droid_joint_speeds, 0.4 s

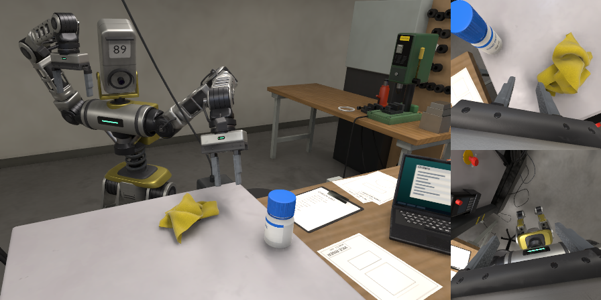R joints 156 8 -103 76 -26 105 -111, 279 6 229, 0 0 -100, 0 -100 0, 110. L joints -5 130 -7 75 -57 64 -9, 437 599 87, 38 25 -89, 12 -97 -22, 42. Torso joints 442. Camera 1148 834 473, -88 -30 -37, -33 94 2

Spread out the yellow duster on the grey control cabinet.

[0.00, 0.00, 0.00, 0.00, 0.00, 0.00, 0.00, 0.00, -0.63, 0.07, 0.47, -0.26, 0.30, -0.23, 0.26, 0.42, 0.000]
